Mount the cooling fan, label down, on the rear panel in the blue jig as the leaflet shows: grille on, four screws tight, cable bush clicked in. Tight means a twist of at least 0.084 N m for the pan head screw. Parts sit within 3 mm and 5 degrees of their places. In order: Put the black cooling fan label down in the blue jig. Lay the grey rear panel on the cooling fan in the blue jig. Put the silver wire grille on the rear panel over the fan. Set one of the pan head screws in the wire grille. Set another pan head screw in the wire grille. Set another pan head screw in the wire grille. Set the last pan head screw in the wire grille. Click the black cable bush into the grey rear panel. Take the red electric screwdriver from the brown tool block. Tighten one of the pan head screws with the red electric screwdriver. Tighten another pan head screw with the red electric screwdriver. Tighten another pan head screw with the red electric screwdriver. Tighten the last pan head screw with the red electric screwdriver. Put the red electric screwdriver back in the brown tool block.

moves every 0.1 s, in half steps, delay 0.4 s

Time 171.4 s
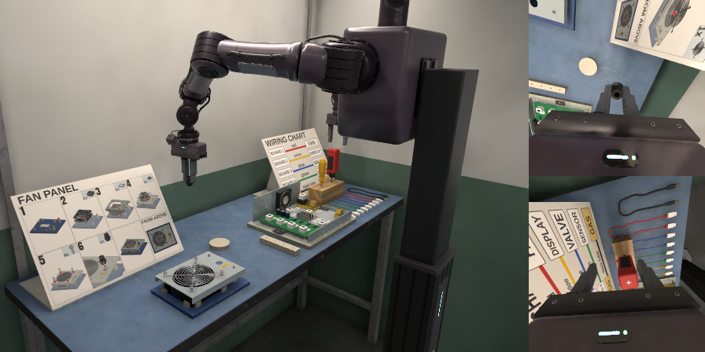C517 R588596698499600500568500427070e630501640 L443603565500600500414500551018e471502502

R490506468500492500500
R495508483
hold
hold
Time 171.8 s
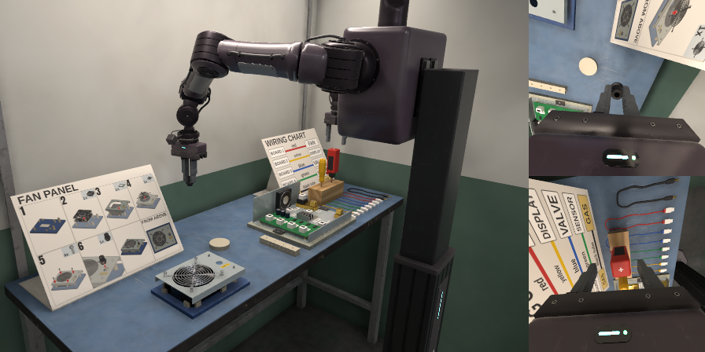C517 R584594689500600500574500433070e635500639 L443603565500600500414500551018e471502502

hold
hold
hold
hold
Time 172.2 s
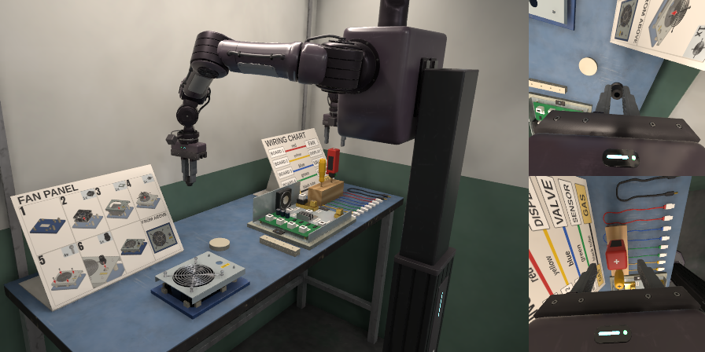C517 R583595686500600500576500435070e636501639 L443603565500600500414500551018e471502502

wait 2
R500520497
R500544497
R501556496
R501558496
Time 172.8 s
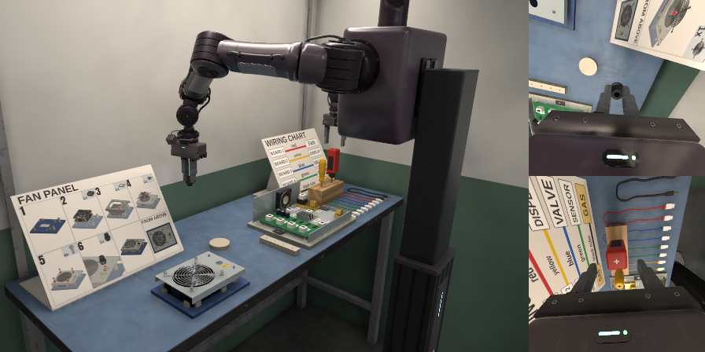C517 R583595686500600500576500435070e636501639 L443603565500600500414500551018e471502502

R501560496500500500500
R500556497
R501532496
R501508496
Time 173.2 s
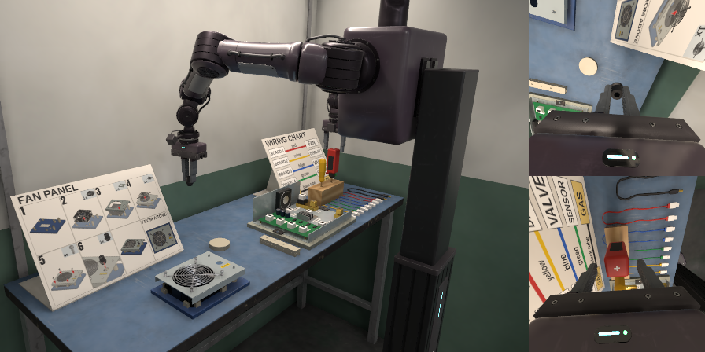C517 R583604686500600500576500435070e633503639 L443603565500600500414500551018e471502502

hold
hold
R503498497500500500462
R501498498
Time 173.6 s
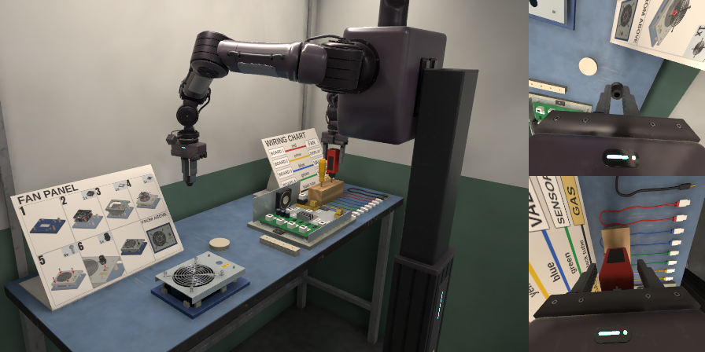C517 R582615686500600500576500435070e630507640 L443603565500600500414500551018e471502502

R500498497
hold
hold
hold
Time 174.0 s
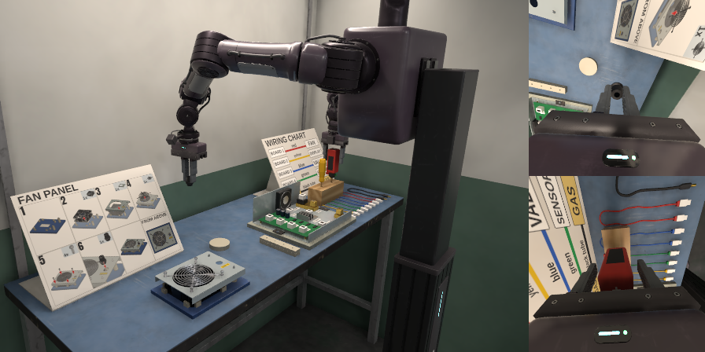C517 R583615685500600500576500435070e630507640 L443603565500600500414500551018e471502502

hold
hold
R500484497
R500464497
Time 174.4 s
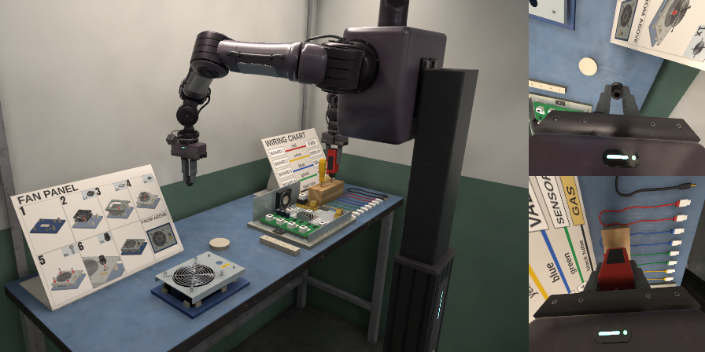C517 R583615685500600499576500435042e630508640 L443603565500600500414500551018e471502502

R500446497
R500436497
R501430496
R501430496
R501432483
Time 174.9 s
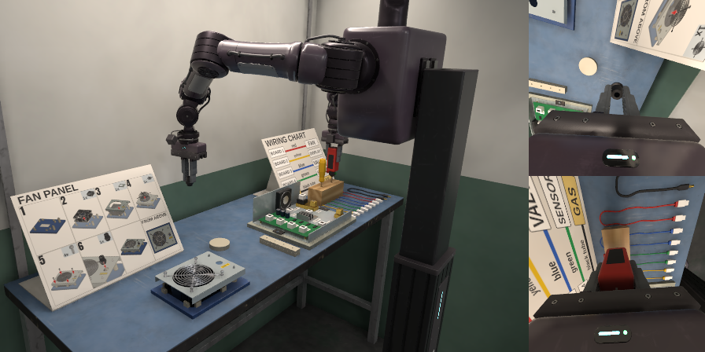C517 R583612686500600499576500435042e631507640 L443603565500600500414500551018e471502502

R501432457
R503444430
R500464408
R496484394
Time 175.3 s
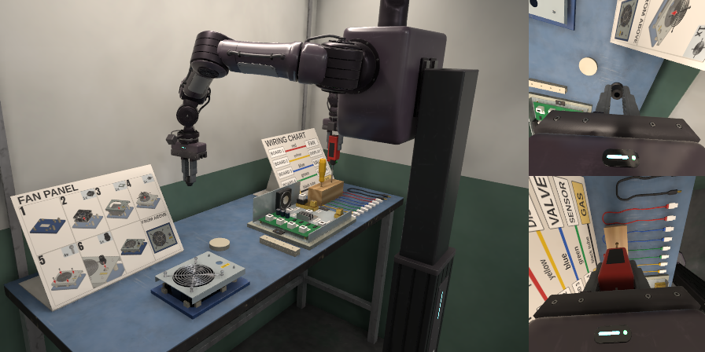C517 R583599686500600500576500435042e635503639 L443603565500600500414500551018e471502502

R490494392
R482500392
R475502395
R467504398
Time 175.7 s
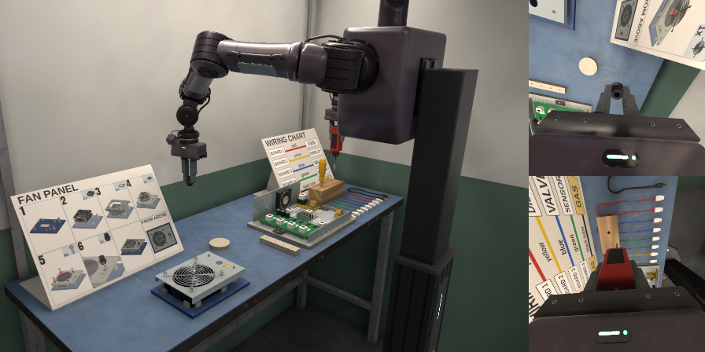C517 R583588672500600500576500435042e645502635 L443603565500600500414500551018e471502502

R457502401
R448502406e437480524
R438502411500498500500
R431502420
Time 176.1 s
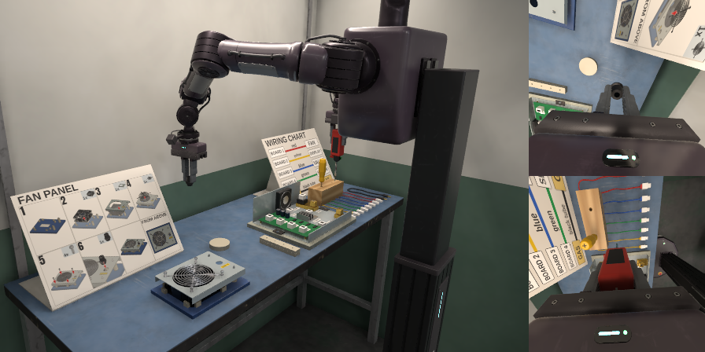C517 R579588650500600500576500435042e649504633 L443603565500600500414500551018e471502502

R424504425e393482521
R416502435e380468511
R412500444e378472501
R407500453e384484494
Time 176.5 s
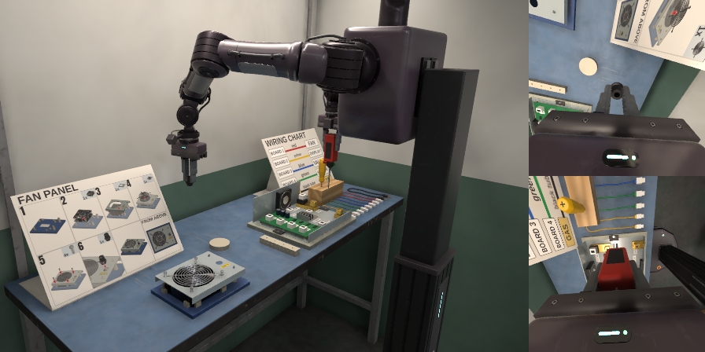C517 R568589630500600500577500436042e638500638 L443603565500600500414500551018e471502502

R403500460
R403500467
R401500473
R411500479
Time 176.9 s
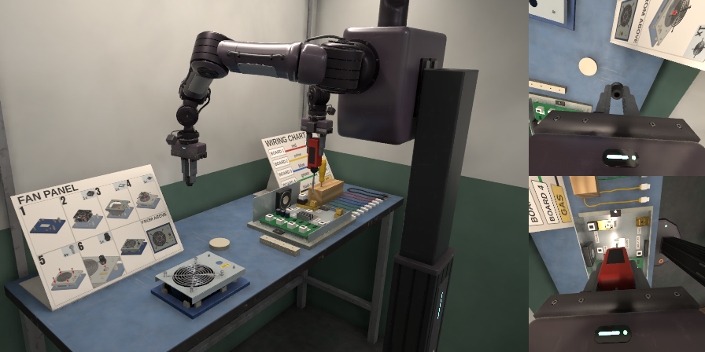C517 R550590616500600500577500436042e614495641 L443603565500600500414500551018e471502502

R432498486
R459498493
R487496497
hold
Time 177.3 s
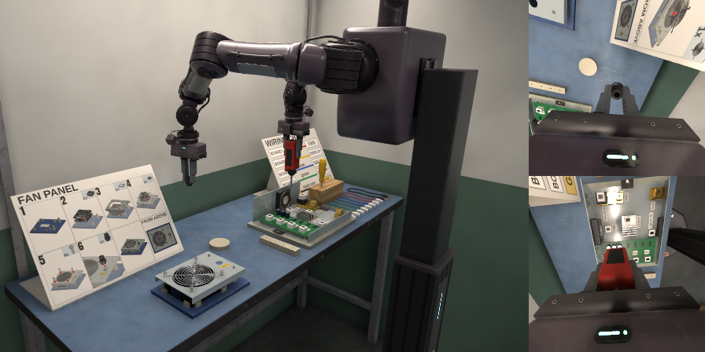C517 R527591609501600500577500436042e590495636 L443603565500600500414500551018e471502502

R504496501
hold
B500502500
B499507500
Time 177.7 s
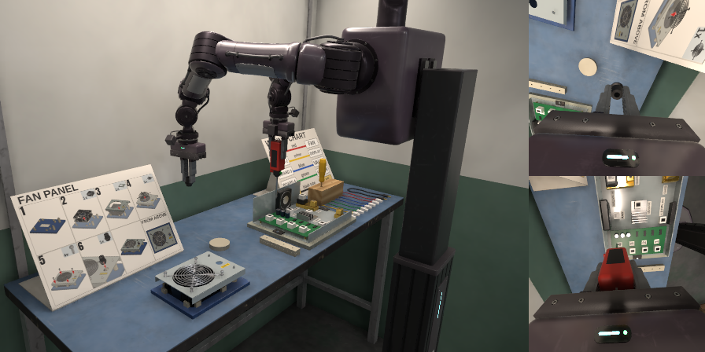C517 R517591607500600500577500436042e581496633 L443603565500600500414500551018e471502502

B497514500
B496521500
B495529500
B494535500
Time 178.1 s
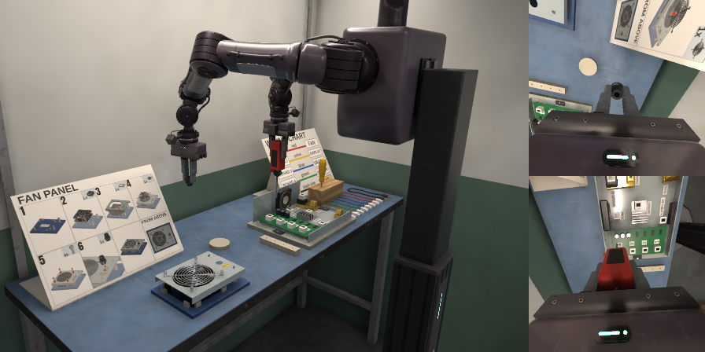C517 R517591607500600500577500436042e581496633 L443603565500600500414500551018e471502502

B493541499
B492546499
B491551500
B491555500
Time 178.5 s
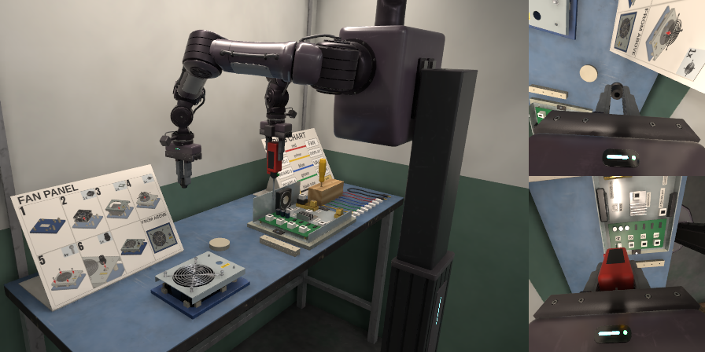C517 R513591600500600500577500436042e577496625 L439603558500600500414500551018e467502494

B490558500
B490560500
B490561500
B490562499
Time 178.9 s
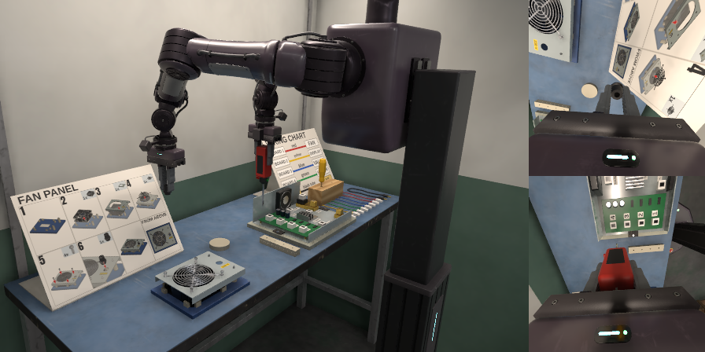C517 R502591582500600500577500436042e567496607 L429603540500600500414500551018e457502477

B489561499
B489559500
B490557500
B491554500
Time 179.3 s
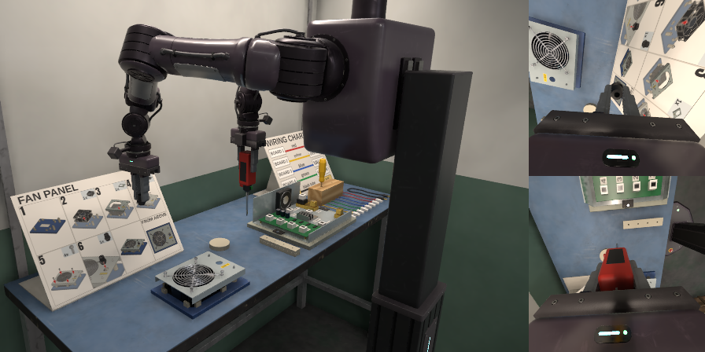C517 R489591559500600500577500436042e553496584 L415603517500600500414500551018e443502454

B491550500
B492545500
B493539499
B495533499
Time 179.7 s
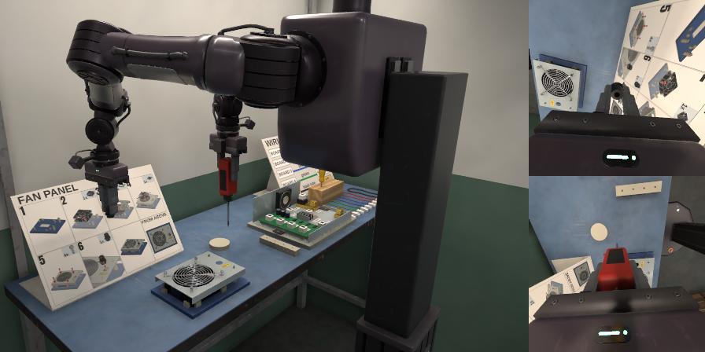C517 R475591536500600500577500436042e540496561 L402603494500600500414500551018e429502431

B496527500
B497520500
B497513500
hold
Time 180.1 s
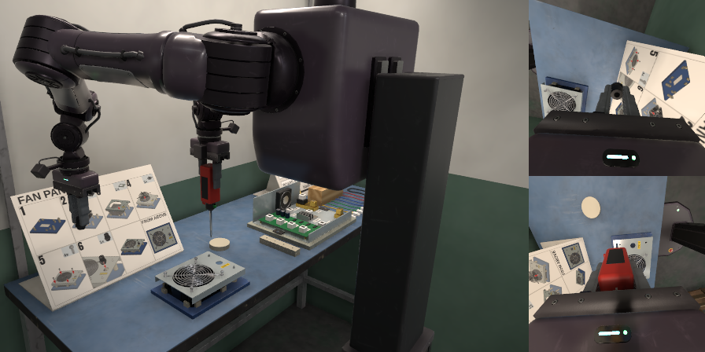C517 R465591518500600500576500436042e530496544 L391603476500600500414500551018e419502414

hold
hold
hold
hold
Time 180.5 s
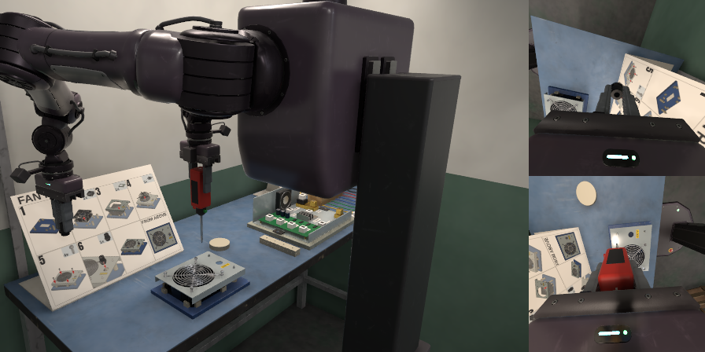C517 R460591510500600500576500436042e525496536 L386603468500600500414500551018e414502406

hold
hold
hold
hold
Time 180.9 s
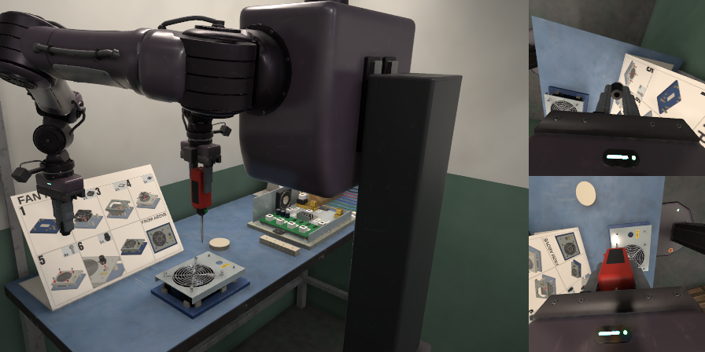C517 R461591511500600500576500435042e525496535 L387603469500600500414500551018e414502406

hold
R493510489
R484524479
R485530477
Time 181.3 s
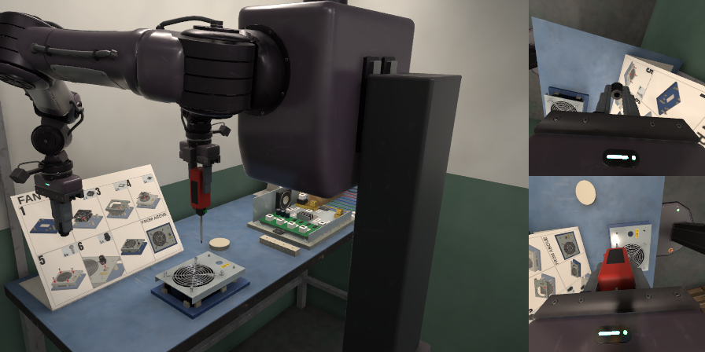C517 R460591510500600500577500436042e525496535 L386603468500600500414500551018e414502405

R488526483
R495514491
hold
hold
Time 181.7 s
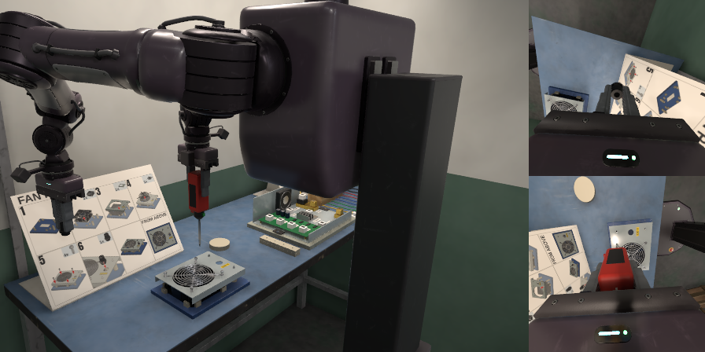C517 R459594508500600500576500436042e522498534 L387603469500600500414500551018e414502405

R504496498
hold
hold
R503498500
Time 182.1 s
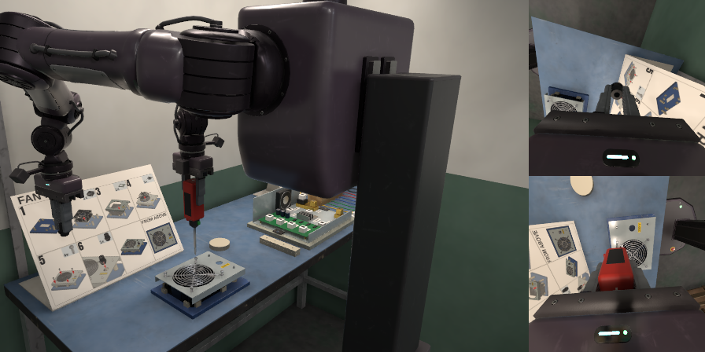C517 R456598506500600500576500435042e519500533 L386603468500600500414500551018e414502405

R504498501
R504498501
hold
hold
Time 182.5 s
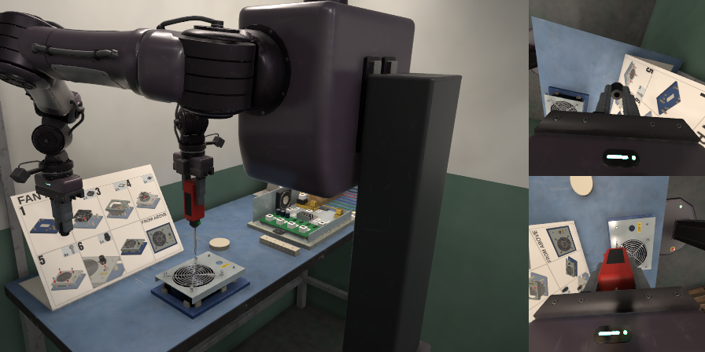C517 R456598506500600500576500436042e519500533 L386603468500600500414500551018e414502405

hold
R503504497
R503512497
R503514500
R503510500
R503508500
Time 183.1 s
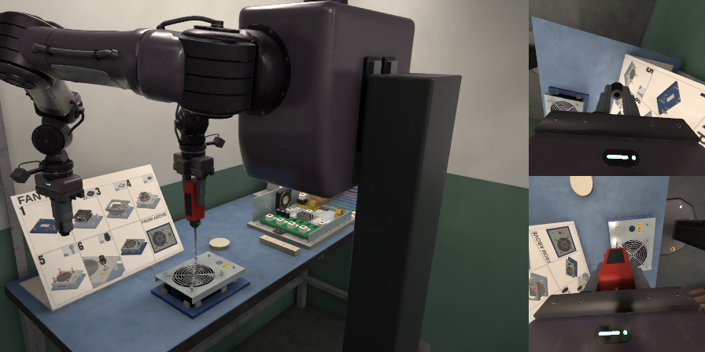C517 R457599506500600500576500436042e520500533 L387603468500600500414500551018e414502405

R503510500
hold
R503512500
hold
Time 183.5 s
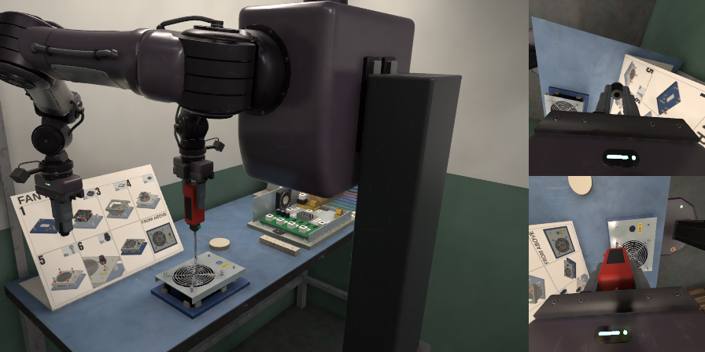C517 R457601506500600500577500436042e519502533 L387603468500600500414500551018e414502405

hold
hold
hold
R506512499
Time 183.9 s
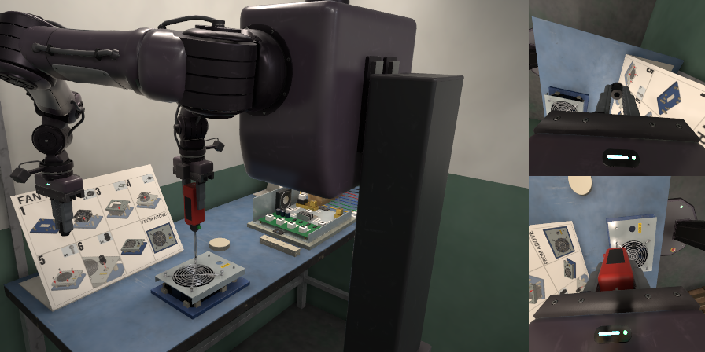C517 R456601506500600500577500436042e518502532 L387603468500600500414500551018e414502406

hold
hold
hold
hold
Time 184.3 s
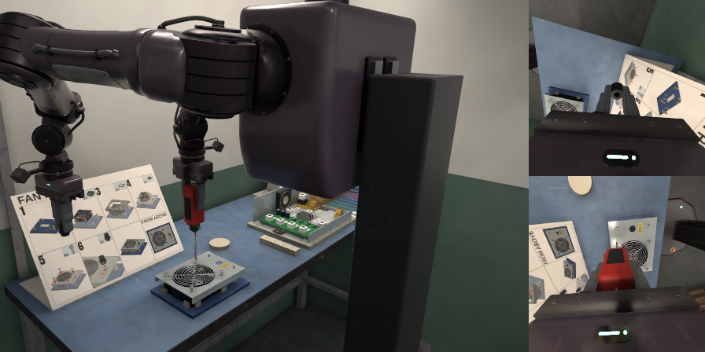C517 R456602506501600500577500436042e518502532 L387603468500600500414500551018e414502406

hold
hold
hold
R503508500
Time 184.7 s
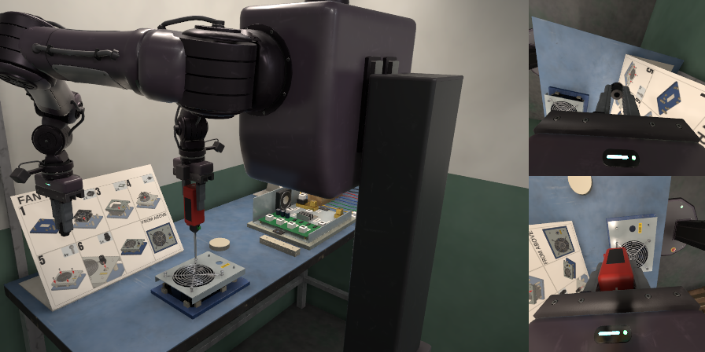C517 R456602506500600500577500436042e518503532 L387603468500600500414500551018e414502406

hold
R504508501
hold
R504508498
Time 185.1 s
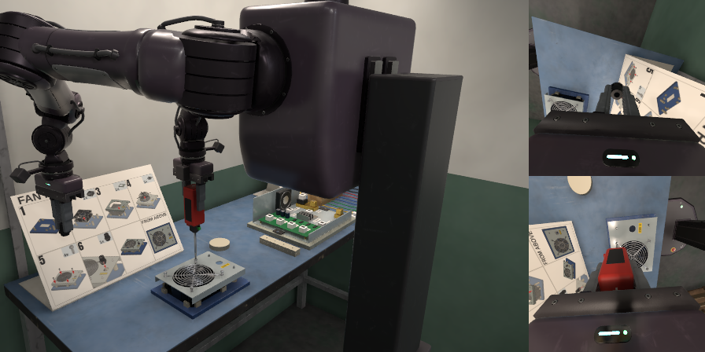C517 R457602506500600500577500436042e518503532 L387603468500600500414500551018e414502406

R503510500
hold
hold
hold
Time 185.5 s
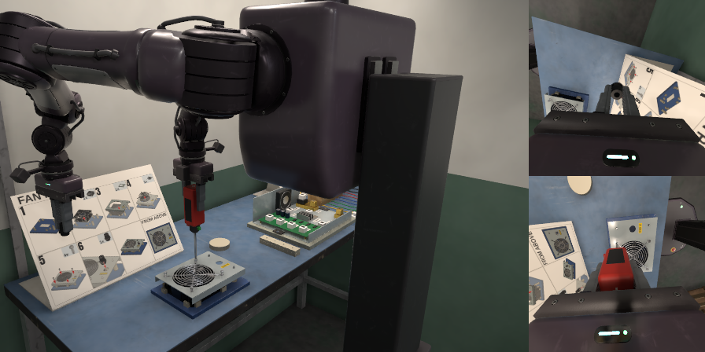C517 R457602506500600500577500436042e518503532 L387603468500600500414500551018e414502406

R506510499
hold
hold
R503510500
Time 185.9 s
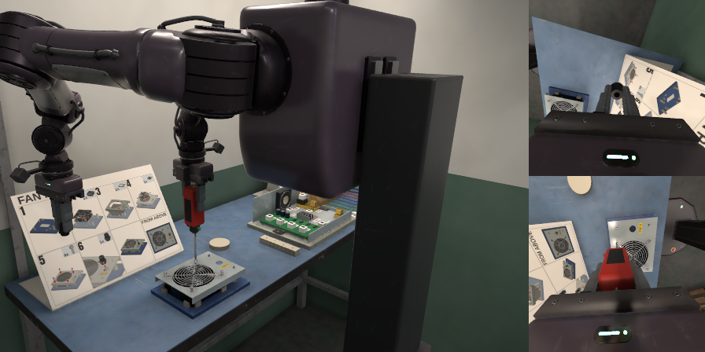C517 R456603506500600500577500436042e518503532 L387603468500600500414500551018e414502406

hold
hold
hold
R504510501
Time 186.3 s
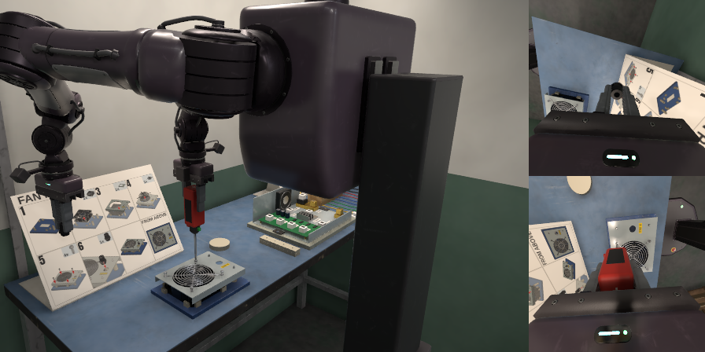C517 R457603506500600500577500436042e518503532 L387603468500600500414500551018e414502406

hold
R503512500
hold
hold
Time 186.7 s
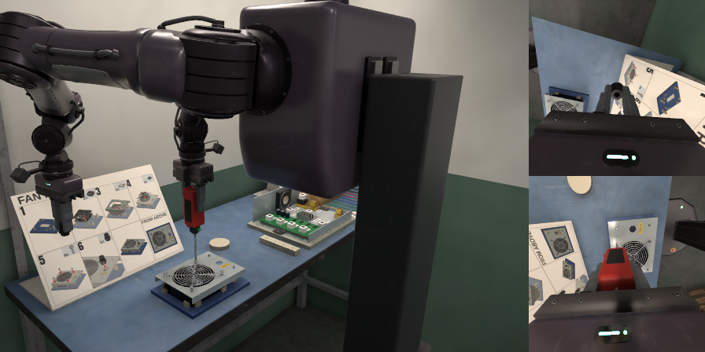C517 R456603506500600500577500436042e518503532 L387603468500600500414500551018e414502406

hold
hold
hold
hold
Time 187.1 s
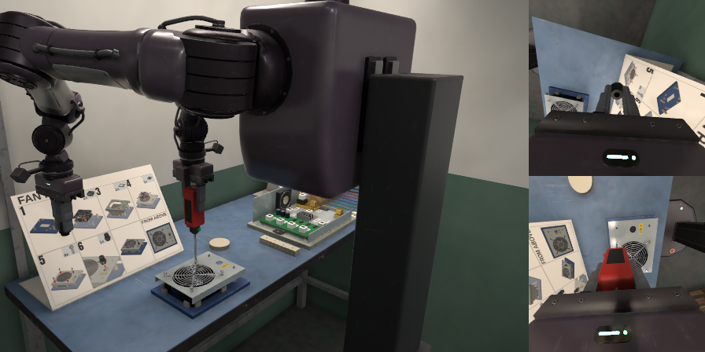C517 R456603506500600500578500437042e518503532 L387603468500600500414500551018e414502406

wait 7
R504506501
R504500501499500502500
R503498500499492502500
R503494500500486503500
R504490498502488501500
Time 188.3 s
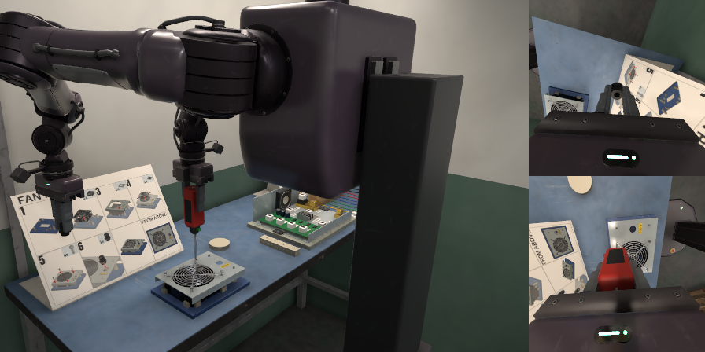C517 R456603506501600500577500437042e518503532 L387603468500600500414500551018e414502406

R503484500
hold
R503494497
hold
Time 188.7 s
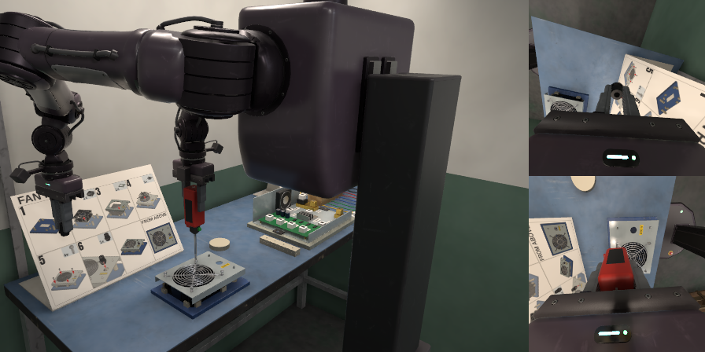C517 R457603506500600500581500442042e519503533 L386603469500600500414500551018e414502405

hold
hold
hold
R504496501
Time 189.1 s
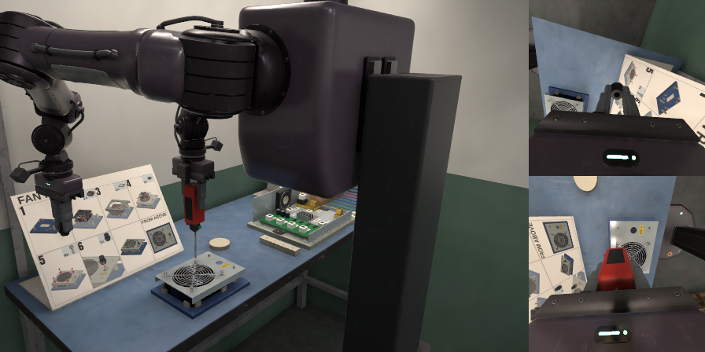C517 R457601506500600500582500443042e519502533 L386603468500600500414500551018e414502405

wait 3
R505476491
R505456478e497476495
R507458447500504500500e484480487
R509474412500506500500e469484478
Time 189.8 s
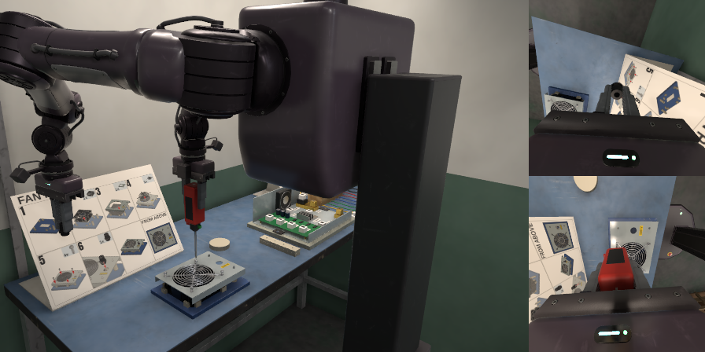C517 R457601506500600500582500443042e519502533 L387603468500600500414500551018e414502405

R511486398500506500500e457478465
R512492396500506500500e455490463
R511496398500508500500e453508462
R510502405e453500457
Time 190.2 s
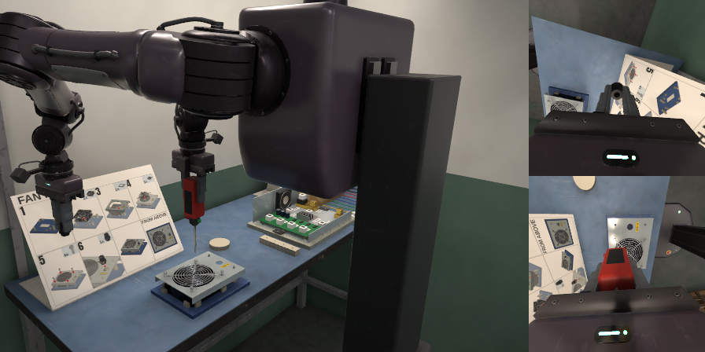C517 R457595500500600500581500442042e518498532 L387603469500600500414500551018e414502405

R509518435497504500500e463496463
R506530467e478504477
R506522489e489512488
R504508501
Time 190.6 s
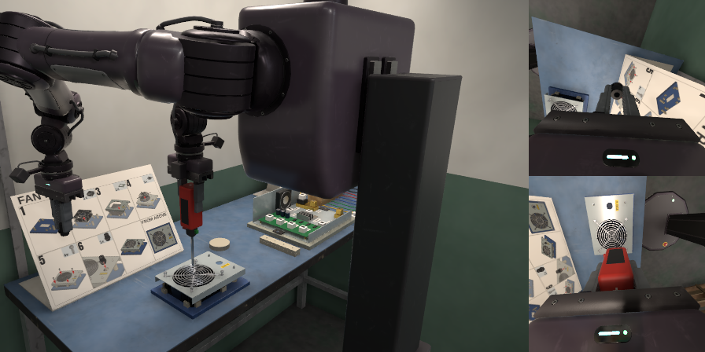C517 R459593478500600501578500437042e509496524 L386603468500600500414500551018e414502405

R503498503
hold
R504498498502500501500
R503504500
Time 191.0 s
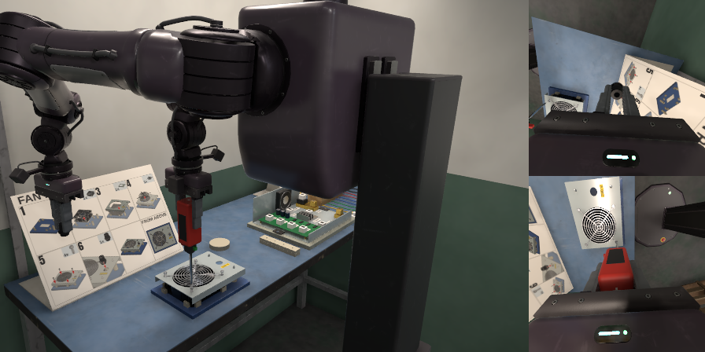C517 R460599468500600500577500436042e503497519 L386603468500600500414500551018e414502405

R502510501
R500512503
R502510501
R502508501
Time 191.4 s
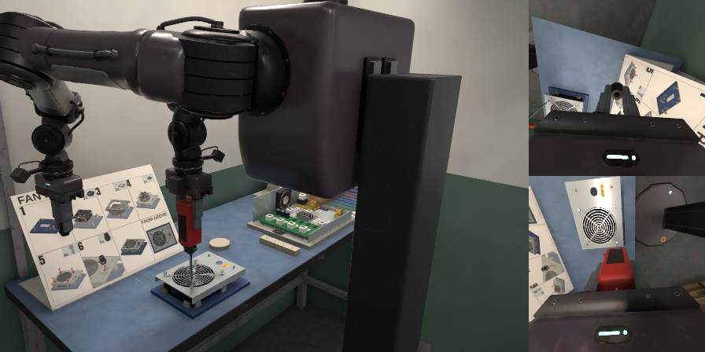C517 R460599469500600500577500436042e503497519 L387603468500600500414500551018e414502405

R502510501
R502512501
hold
hold
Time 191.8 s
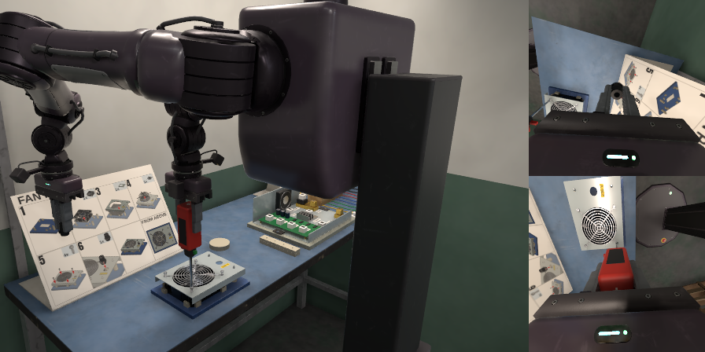C517 R460601469501600500577500436042e503498518 L387603468500600500414500551018e414502405

hold
R503512503
hold
hold
